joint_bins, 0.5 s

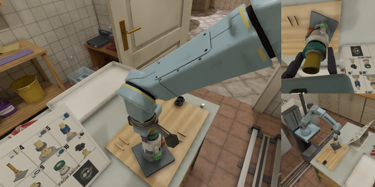R joints -13 34 1 96 -16 58 -8, 575 129 193, 0 0 -100, -13 99 0, 67. Torso joints 555. Camera 411 306 603, 50 -54 -68, -79 -61 -9

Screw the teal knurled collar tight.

149 122 156 142 111 122 38 236 128
